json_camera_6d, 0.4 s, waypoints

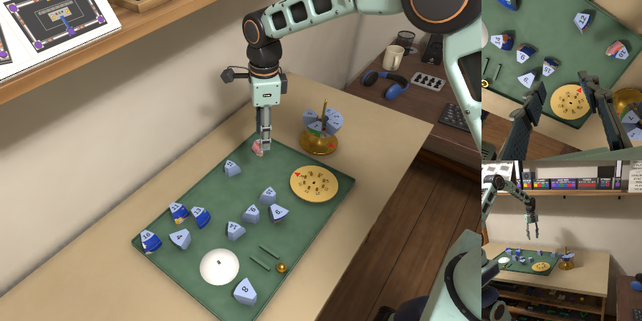R 57 -67 857, 4 70 72, -10 -71 70, 56. Base. Camera 791, -3 -70 -72
{"arm": {"position": [0.057, -0.067, 0.857], "rotation": [-0.994, 0.099, -0.047, -0.104, -0.711, 0.696], "gripper": 0.056}, "base": [0.000, 0.000, 0.000]}

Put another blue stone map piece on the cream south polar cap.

{"arm": {"position": [-0.069, 0.023, 0.792], "rotation": [-0.963, 0.211, -0.166, -0.267, -0.682, 0.681], "gripper": 0.058}, "base": [0.000, 0.000, 0.001]}
